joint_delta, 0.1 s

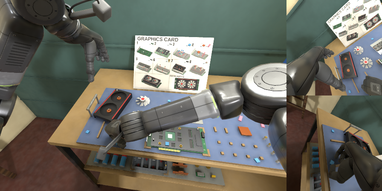R joints 105 0 -113 102 56 -44 66, 394 167 18, 0 0 -100, 55 83 0, 11, tips 18 28 106, 17 65 108, 7 44 74, -10 40 66, -22 39 59. L joints 92 41 -41 111 65 -115 51, 488 210 303, 0 0 -100, -100 0 0, 96, tips 15 12 123, 21 -106 124, 4 -106 125, -13 -107 122, -28 -104 102. Torso joints 205. Base. Camera 147 15 516, 73 12 -68, 14 -99 -2

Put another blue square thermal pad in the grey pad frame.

R484501498502471489527499t500501500i500499500m500500499r500500500l500500500
